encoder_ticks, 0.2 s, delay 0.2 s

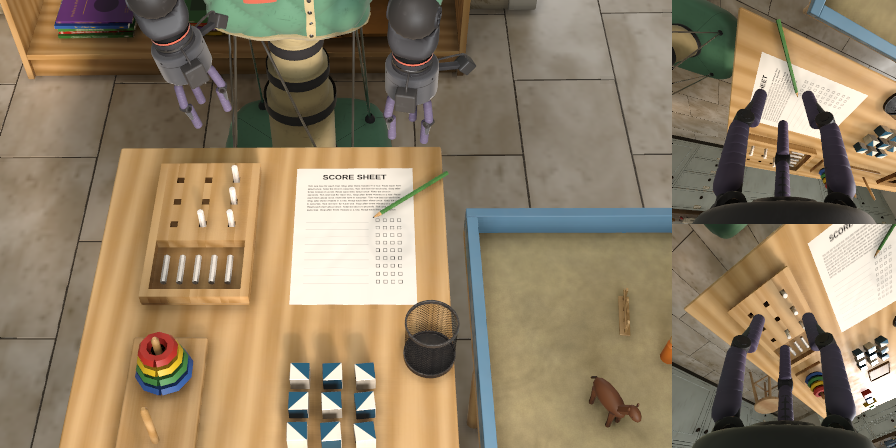R joints -4 31 22 88 -12 40 13, 549 -99 202, 0 21 -98, 0 98 21, 50. L joints 6 38 12 91 -31 42 -24, 562 234 165, -1 0 -100, 66 75 0, 48. Torso joints 263. Camera 1702 172 1357, -62 -4 -79, -2 100 -3
2007,2402,2295,3049,1907,2508,2196,50,2117,2480,2181,3079,1697,2526,1779,48,263

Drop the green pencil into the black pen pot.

2087,2420,2327,3071,1986,2415,2058,39,2120,2613,2191,2980,1665,2484,1693,47,263
